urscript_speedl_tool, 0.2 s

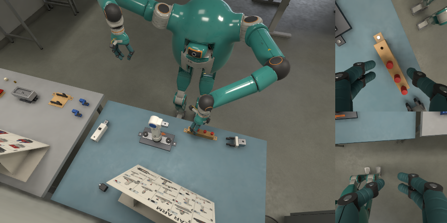R -237 664 753, 0 100 -2, -95 1 30, 24, tips 0 -21 146, 12 20 147, -12 20 147. L 159 881 441, 0 100 1, 73 -1 68, 58, tips 0 38 146, 12 -37 147, -12 -37 146. Base. Camera 967, -1 85 52, 100 1 0

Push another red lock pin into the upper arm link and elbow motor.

speedl(in_tool([0.000, 0.000, 0.000, 0.00, 0.00, 0.00]), a=5) # right
rq_move(207) # right
set_thumb([0.000, 0.000, 0.000]) # right
set_index([0.000, 0.000, 0.000]) # right
set_middle([0.000, 0.000, 0.000]) # right
speedl(in_tool([-0.002, -0.003, 0.062, 0.00, 0.00, 0.00]), a=5) # left
rq_move(181) # left
set_thumb([0.000, -0.030, 0.001]) # left
set_index([0.000, 0.026, 0.000]) # left
set_middle([0.000, 0.026, 0.000]) # left
set_base([0.000, 0.000, 0.00])
